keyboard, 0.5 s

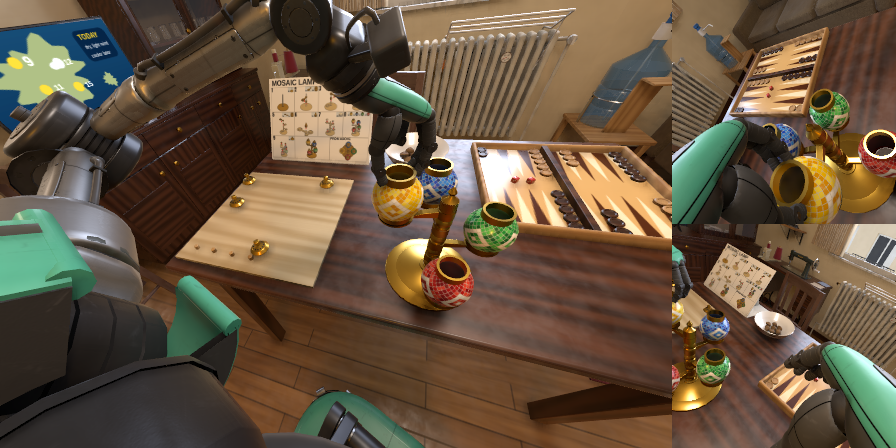R 434 128 133, -36 92 13, -12 -19 98, 96, tips 15 -12 123, 21 106 124, 4 106 125, -13 107 122, -28 104 102. L 74 199 292, 0 100 -3, -91 -1 -42, 41, tips 15 -17 124, 23 -74 125, 6 -73 125, -10 -42 56, -22 -42 51. Base. Head 35 37. Camera 475, -8 72 69, 99 11 0

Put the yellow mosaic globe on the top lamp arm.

L> f2 x13 thumb -3 24 6 index 1 -13 3 middle 0 -11 4
